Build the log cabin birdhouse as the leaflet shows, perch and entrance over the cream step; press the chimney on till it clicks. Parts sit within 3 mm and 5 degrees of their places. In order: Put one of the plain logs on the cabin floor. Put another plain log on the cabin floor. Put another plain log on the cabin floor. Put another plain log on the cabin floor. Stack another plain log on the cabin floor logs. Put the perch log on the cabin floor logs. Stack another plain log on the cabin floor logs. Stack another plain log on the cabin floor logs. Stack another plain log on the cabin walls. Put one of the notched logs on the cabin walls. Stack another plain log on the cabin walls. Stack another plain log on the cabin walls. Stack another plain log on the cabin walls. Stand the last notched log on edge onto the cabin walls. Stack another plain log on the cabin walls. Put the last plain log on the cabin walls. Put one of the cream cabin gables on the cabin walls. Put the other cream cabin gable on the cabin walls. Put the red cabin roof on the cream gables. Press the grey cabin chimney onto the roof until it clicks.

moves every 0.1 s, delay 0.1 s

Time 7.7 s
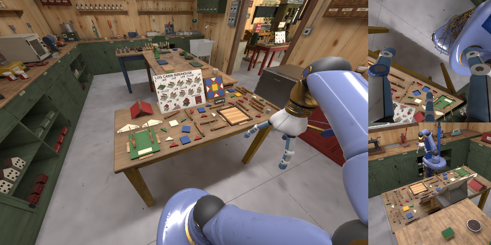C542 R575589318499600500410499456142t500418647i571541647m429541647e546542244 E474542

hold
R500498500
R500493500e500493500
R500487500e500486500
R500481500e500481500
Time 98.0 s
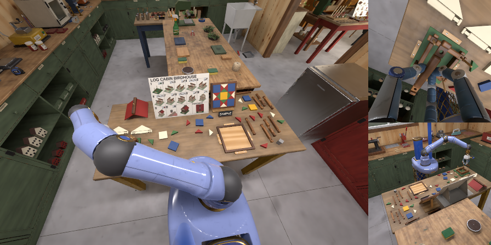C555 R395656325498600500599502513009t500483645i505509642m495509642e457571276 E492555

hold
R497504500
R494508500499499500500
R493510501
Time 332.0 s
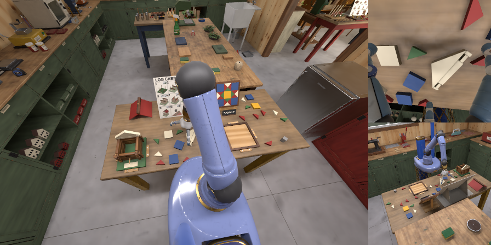C555 R500678356491600503593509464142t500396631i590552632m411551633e504547312 E492555

R500500500500500500500
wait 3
R503512499500501500500
R506523498
R505525499500501500500
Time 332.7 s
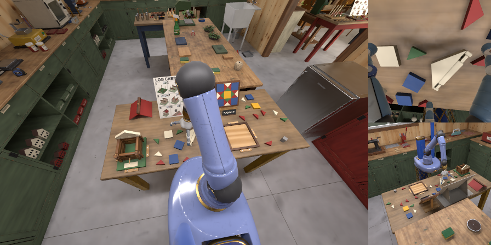C555 R501680356492600503593509464142t500396631i590552632m411551633e504548314 E492555

R502520499
R500511499
hold
hold
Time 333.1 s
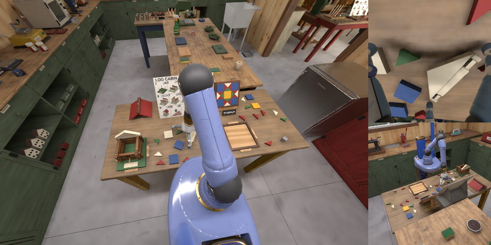C555 R502689356492600503592509463142t500396631i590552632m411551633e505552320 E492555

R500500500
Rt500504503i497498502m503498502
Rt500509507i492495506m508496506
Rt500512509i489494508m510494508
Rt500503502i496498503m505497503
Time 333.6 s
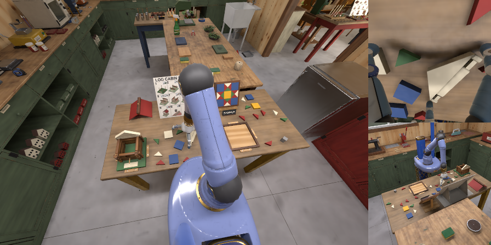C555 R502689356492600503592509463142t500400634i587550635m414550635e505553320 E492555

Rt500511505i483490508m517490508
Rt500522508i468481511m533481511
Rt500530509i456475510m545476510
Rt500523505i456479509m544479508
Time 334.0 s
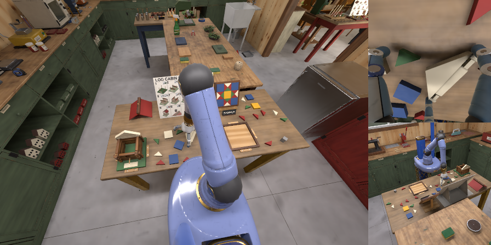C555 R502689356492600503592509463142t500416643i581542640m420541641e505552320 E492555

Rt500513502
Rt500476495i497511502m501512501
Rt500471493i499514500m499516499
Ri498514500m500516499
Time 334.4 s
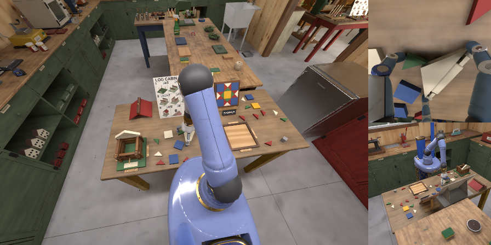C555 R502689356492600503592508463142t500431648i581534641m420533642e505552320 E492555

Rt500493497i497508501m502508500
Ri495506501m504506500
Ri494503502m506503501
Ri493500503m507500502
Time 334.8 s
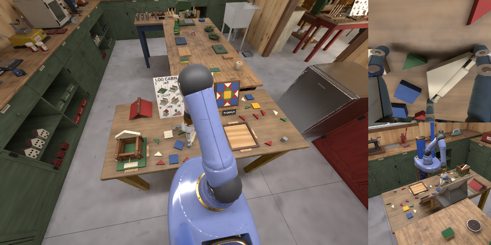C555 R502689356492600503592508463142t500409641i583549639m417549639e505552320 E492555

Ri493498503m507498503
Ri492497504m508497504
Ri492496504m508496505
R500500500500500500500i491495505m508496505
Ri491495505m509495505
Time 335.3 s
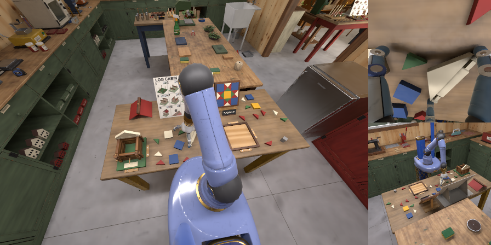C555 R502689356492600503592509463142t500409642i582549639m418549639e505552320 E492555

Ri490495505m510495506
R500499500m511495506
Ri489496505
R500499500m512496506
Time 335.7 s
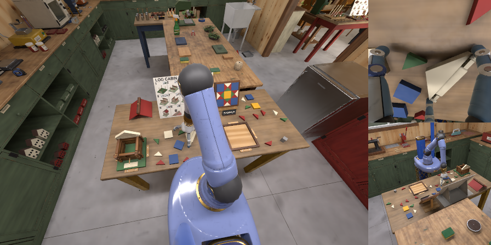C555 R502689356492600503592509463142t500409642i581546640m418546640e505552320 E492555

Ri489497505
R500499500i488498505m513496506
R500497500m514497506
R500488500i487498505
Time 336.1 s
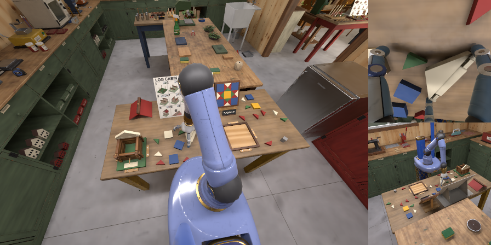C555 R502689356492600503592509463142t500409642i581545640m419545640e505552320 E492555

R498478500500498500500m515497506
R484473500501490503500i486499506
R467473499501481506500m515498506
R455473497501473508500i485499506m516498506
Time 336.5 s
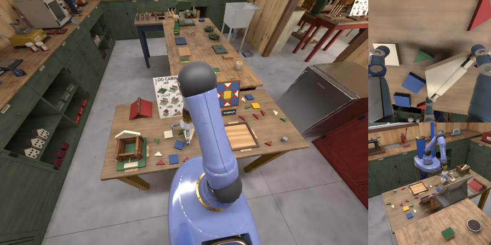C555 R497679356488599503595512473142t500409642i581545640m419545641e505547314 E492555

R449473494501468509500
R448473488499467510500i484498507
R449473481498467510500i483498507m516499506
R453473474497466510500m517499506
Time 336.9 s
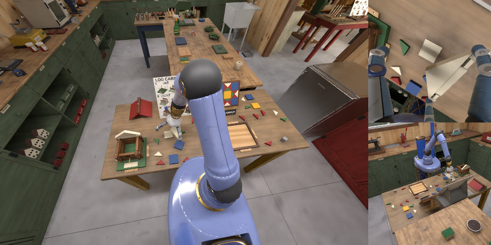C555 R475668351476597495595525519142t500409642i581546640m420545641e506543308 E492555

R456473468495466510500i482497507
R461472463494465510500i481497507m517499506
R465472458492465509500m518499506
R472473454491464508500i481497507
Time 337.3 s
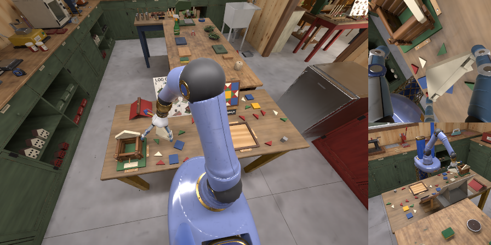C555 R456656336471592474569539560142t500409642i581546640m419545640e507541304 E492555

R478473451490463507500i480497507
R488476447488461506500m519498507
R497481444487458504500m520497507
R508488447486457502500i480498507
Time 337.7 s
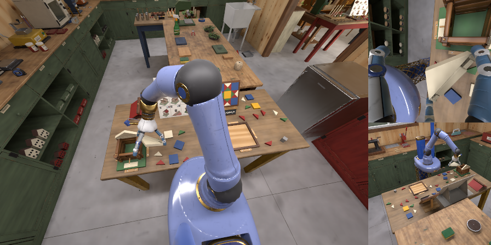C555 R449644314485584448523554581142t500409642i580545641m419546640e505541303 E492555

R517493453485456499500m521497508
R525495461485455496500i479498507m521497508
R529496469486455494500m522497508
R533496479487455492500
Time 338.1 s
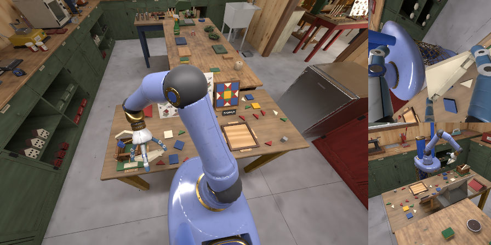C555 R459641294527572436474570567142t500409642i580546641m419546640e498544304 E492555

R534496489488454490500i478497508
R531496502490454489500m523496509
R526496512492455487500m524496509e478515500
R519495520495455486500i477497508
